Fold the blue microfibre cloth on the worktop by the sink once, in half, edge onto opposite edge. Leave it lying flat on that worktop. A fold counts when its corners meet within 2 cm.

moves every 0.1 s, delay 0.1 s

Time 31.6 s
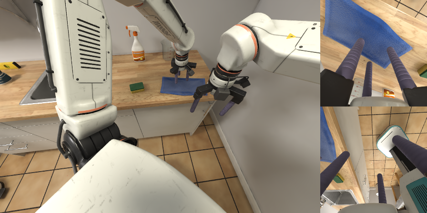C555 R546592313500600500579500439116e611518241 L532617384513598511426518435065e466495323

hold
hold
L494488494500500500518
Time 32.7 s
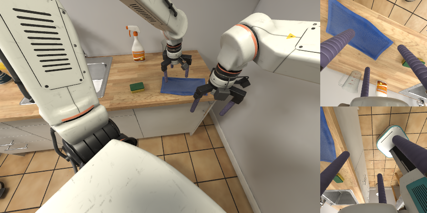C555 R546592314500600500579500439116e611518241 L519601375514598512426518435116e450487309

L490492488499501501500e462512518
L493496488498501501500e457523531
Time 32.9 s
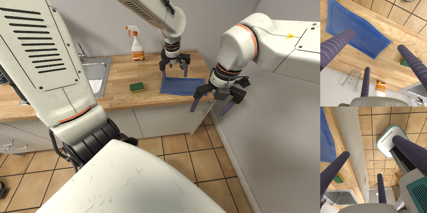C555 R546593314500600500579500439116e611518241 L517599373513598511426518435116e445487308

L495498492498501501500e460529535
L496497497e461534534
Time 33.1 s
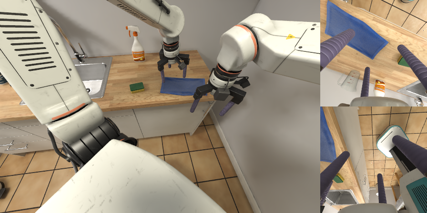C555 R546592314500600500579500439116e611518241 L516598371513599510425516436116e435491314

L496494501502499499500e465534529
L496493500e477523517
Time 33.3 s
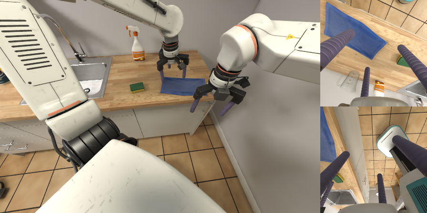C555 R546593314500600500579500439116e612518241 L515598370513599509425516436116e426498321

L496494497e490510506
L497495495e496504502
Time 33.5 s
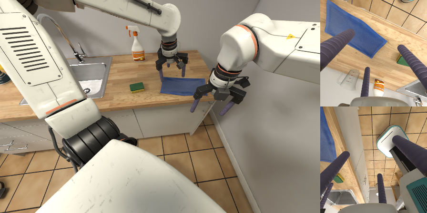C555 R546593313500600500579500439116e612518240 L514597370514598511426518436116e419504324

L497495495e497503502
Le499502502
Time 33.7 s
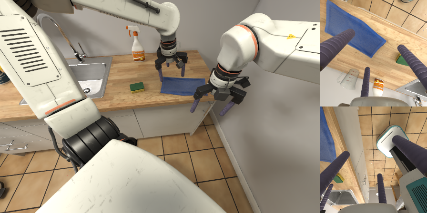C555 R546592313500600500579500439116e612518241 L513596370514598511426518436116e418505325

L499499498
hold
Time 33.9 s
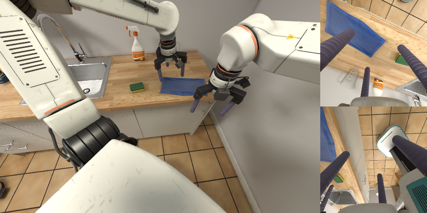C555 R546593314500600500579500439116e611518241 L512595370514598511426518436116e417505325

hold
hold
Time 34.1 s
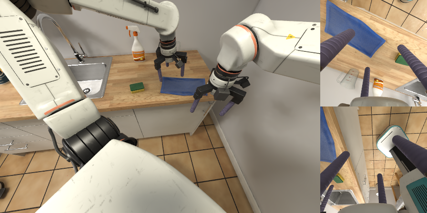C555 R546593313500600500579500439116e611518241 L512595370514598511426518436116e417505325

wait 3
L500498498
hold
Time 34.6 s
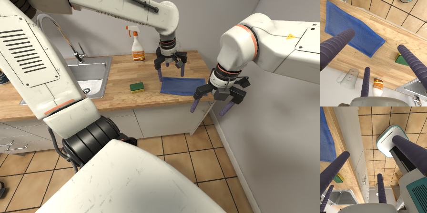C555 R546593314500600500579500439116e611518241 L512595370514598511425518436116e417505325

hold
hold
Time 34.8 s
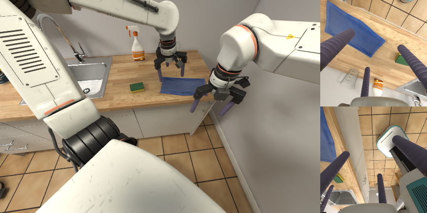C555 R546593314500600500579500439116e611518241 L512595369514598511426518436116e417505325

hold
hold
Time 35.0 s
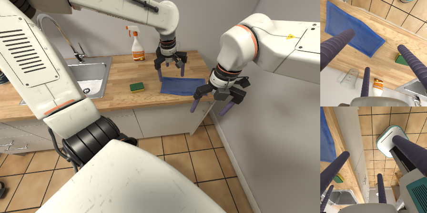C555 R546593314500600500579500439116e611518241 L512595369514598511426518436116e417505325

hold
hold
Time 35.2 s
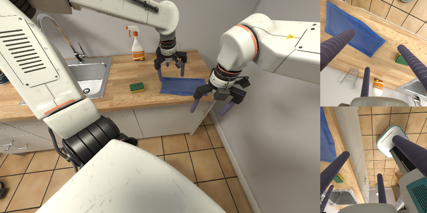C555 R546593314500600500579500439116e611518241 L512595369514598511425518436116e417505325

hold
hold
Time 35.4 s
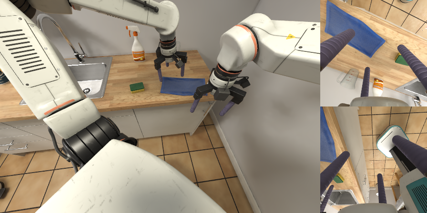C555 R546593314500600500579500439116e611518241 L512595369514598511425518436116e417505325

done
